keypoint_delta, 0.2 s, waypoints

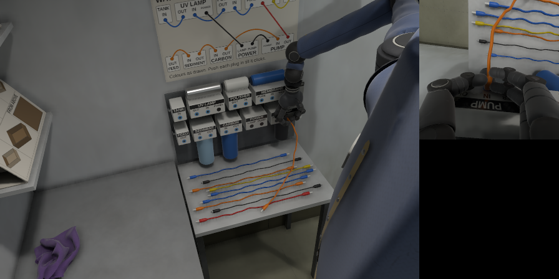R 285 951 1336, -2 100 9, -95 1 -30, 2, tips 0 -14 158, 15 9 161, -15 12 160. Base. Camera 1883, -6 61 79, 100 9 0

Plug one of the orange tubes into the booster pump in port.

R500500500505500502495500499t500495501i500509499m500505500 B500500500
